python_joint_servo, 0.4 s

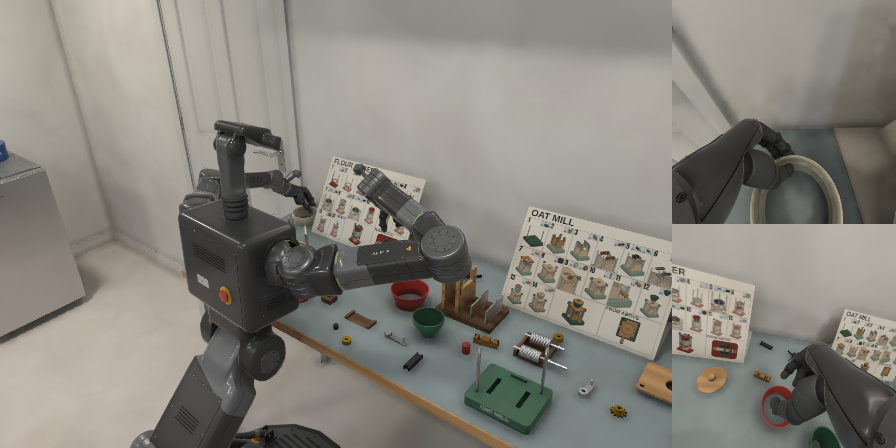R joints 117 60 -89 133 -104 80 -83, 418 -163 262, 9 33 -94, 97 -26 0, 18, tips 15 24 124, 15 70 126, 6 43 74, -10 40 66, -21 39 59. L joints 85 53 -102 49 117 -30 17, 665 468 32, 20 -43 -88, -91 -42 0, 0, tips 15 -39 124, 24 -55 125, 6 -53 125, -9 -40 59, -21 -40 53. Torso joints 262. Base. Camera -654 -1059 991, 61 64 -46, 70 -71 -6
right.servo_j([2.043, 1.047, -1.546, 2.313, -1.820, 1.395, -1.450])
right.gripper.move(0.018)
right.move_thumb(0.015, 0.024, 0.124)
right.move_index(0.015, 0.070, 0.126)
right.move_middle(0.006, 0.043, 0.074)
right.move_ring(-0.010, 0.040, 0.066)
right.move_little(-0.021, 0.039, 0.059)
left.servo_j([1.490, 0.927, -1.774, 0.851, 2.039, -0.517, 0.293])
left.gripper.move(0.000)
left.move_thumb(0.015, -0.039, 0.124)
left.move_index(0.024, -0.055, 0.125)
left.move_middle(0.006, -0.053, 0.125)
left.move_ring(-0.009, -0.040, 0.059)
left.move_little(-0.021, -0.040, 0.053)
torso.move(0.262)
base.move(0.000, 0.000, 0.000)

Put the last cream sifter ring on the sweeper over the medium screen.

right.servo_j([2.042, 1.047, -1.548, 2.314, -1.822, 1.394, -1.449])
right.move_index(0.015, 0.069, 0.125)
right.move_middle(0.006, 0.044, 0.074)
right.move_ring(-0.010, 0.041, 0.065)
left.servo_j([1.603, 0.986, -1.813, 0.947, 1.963, -0.574, 0.387])
left.move_thumb(0.017, -0.055, 0.118)
left.move_index(0.022, -0.046, 0.122)
left.move_middle(0.005, -0.047, 0.121)
left.move_ring(-0.010, -0.042, 0.057)
left.move_little(-0.021, -0.041, 0.051)
